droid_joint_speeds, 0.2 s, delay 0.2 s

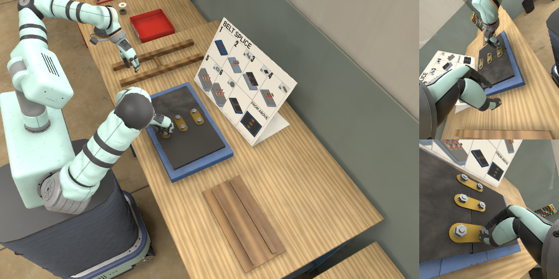R joints 145 30 -116 118 118 -86 170, 443 -33 908, 0 0 -100, 79 -61 0, 5, tips 14 27 104, 14 52 105, 6 38 52. L joints 119 106 -93 125 143 -63 -10, 426 247 1000, 0 -1 -100, -43 90 -1, 17, tips 13 -19 104, 13 -60 105, 5 -36 62. Torso joints 155. Base. Camera 287 -716 1887, 25 50 -83, 90 -44 0

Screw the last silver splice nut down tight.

[0.02, -0.04, -0.02, -0.05, 0.10, -0.02, 0.05, 1.00, 0.005, 0.008, -0.004, 0.000, 0.000, 0.000, 0.000, 0.000, 0.000, 0.00, 0.00, 0.00, 0.00, 0.00, 0.00, 0.00, 0.79, 0.000, 0.000, 0.000, 0.000, 0.000, 0.000, 0.000, 0.000, 0.000, 0.000, 0.000, 0.000, 0.00]
